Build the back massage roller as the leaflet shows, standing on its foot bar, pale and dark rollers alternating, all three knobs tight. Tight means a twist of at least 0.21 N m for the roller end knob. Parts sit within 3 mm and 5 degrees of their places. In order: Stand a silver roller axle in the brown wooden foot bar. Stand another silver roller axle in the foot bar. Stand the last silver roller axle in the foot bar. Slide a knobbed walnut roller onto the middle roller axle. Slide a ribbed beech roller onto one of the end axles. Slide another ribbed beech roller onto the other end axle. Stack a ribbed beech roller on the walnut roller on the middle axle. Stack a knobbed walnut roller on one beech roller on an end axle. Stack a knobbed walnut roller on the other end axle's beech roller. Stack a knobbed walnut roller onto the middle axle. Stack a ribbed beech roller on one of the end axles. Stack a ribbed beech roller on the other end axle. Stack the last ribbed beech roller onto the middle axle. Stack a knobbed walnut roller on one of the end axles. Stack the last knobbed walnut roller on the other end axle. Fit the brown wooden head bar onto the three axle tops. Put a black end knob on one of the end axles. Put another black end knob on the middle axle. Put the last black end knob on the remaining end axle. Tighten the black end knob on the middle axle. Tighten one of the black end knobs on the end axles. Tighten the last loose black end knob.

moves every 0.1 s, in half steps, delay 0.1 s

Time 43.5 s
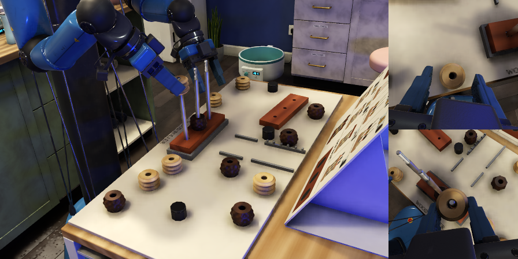C530 R483593463560578519532499405043e396581502 L504622522533584456420500440062e446576618

R504508499500500507500 L499524498
R507516503498500511500 L500534497
R507524503496500512500 L500540497
R504548502497500510500 L500532500
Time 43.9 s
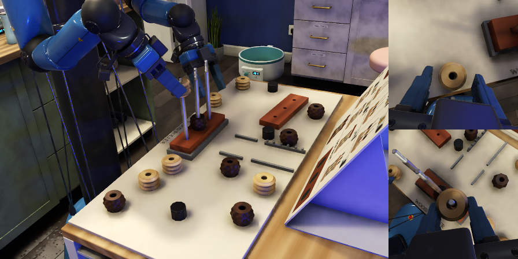C530 R484595463556581519532500405043e398581501 L504627521533584456420500440062e446576617

R500570500 L500516503500502500460
R497582500498500501500 L500506503500502500460
R496582498 L498500501500500500460
R497576502
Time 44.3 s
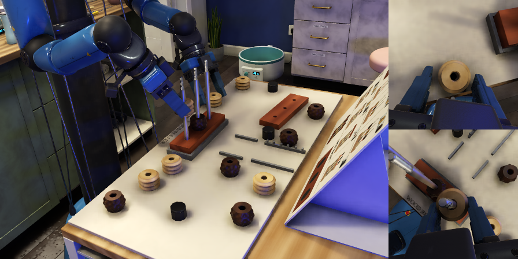C530 R485610463552584518533500405043e396582503 L504632522532584456419500441062e446576617

R500564503 L500500500500500500460
R501542502 L502500499500500500490
R500522500500500500515 L500500500500500500490
R500506500500500500509 L500500500500500500490
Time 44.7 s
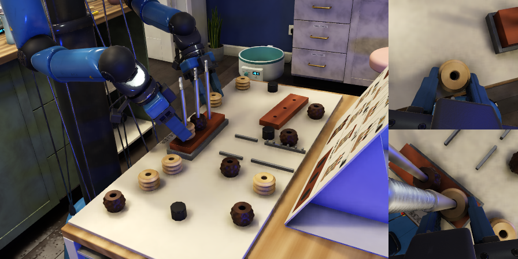C530 R484624464552584518533500405043e394582505 L504632522532584456419500441043e446576617

hold
R500500500
hold
hold
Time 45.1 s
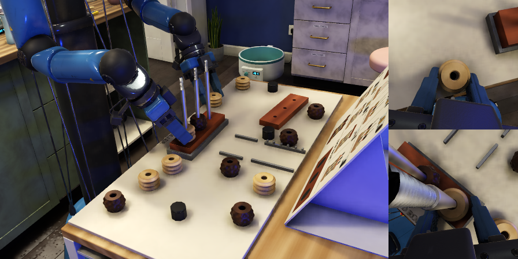C530 R484625464552584518533500405052e394582505 L504632522533584456419500441043e446576617

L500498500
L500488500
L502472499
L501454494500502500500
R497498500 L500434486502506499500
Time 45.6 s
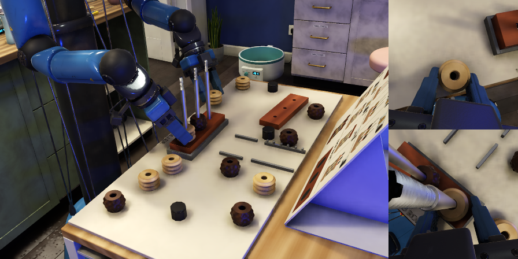C530 R484625463552584518533500405052e394582505 L504629522532584456419500441043e446576617

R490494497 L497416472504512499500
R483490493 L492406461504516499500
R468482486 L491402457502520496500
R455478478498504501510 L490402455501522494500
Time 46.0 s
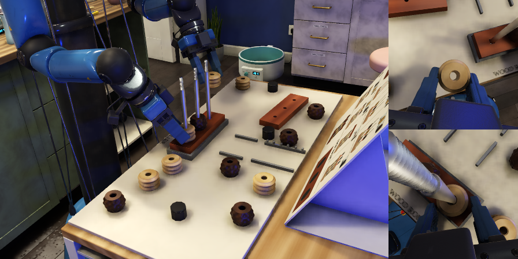C530 R483624463552584518533500405052e393582506 L503614517530584455416502446043e450578612

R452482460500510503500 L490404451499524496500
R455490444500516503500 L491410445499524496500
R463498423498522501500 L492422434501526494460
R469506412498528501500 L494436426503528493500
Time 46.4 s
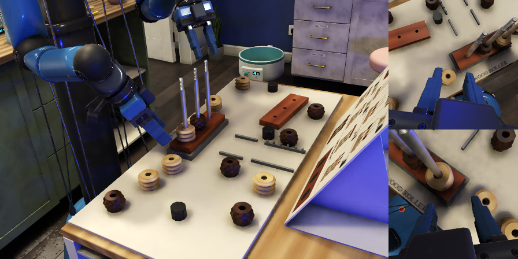C530 R473620456552584515528500404054e390582506 L501593507525583451408505461034e458582597

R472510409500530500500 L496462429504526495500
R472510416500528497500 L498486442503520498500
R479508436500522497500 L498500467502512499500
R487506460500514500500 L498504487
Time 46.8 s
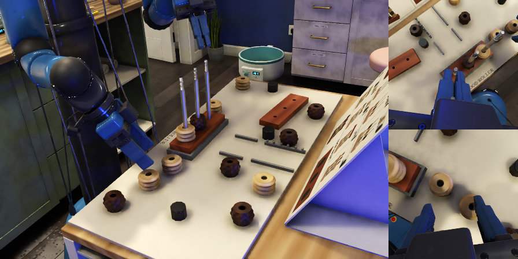C530 R466621437554584503507500400062e392582501 L500581492519583448402510480006e466582579

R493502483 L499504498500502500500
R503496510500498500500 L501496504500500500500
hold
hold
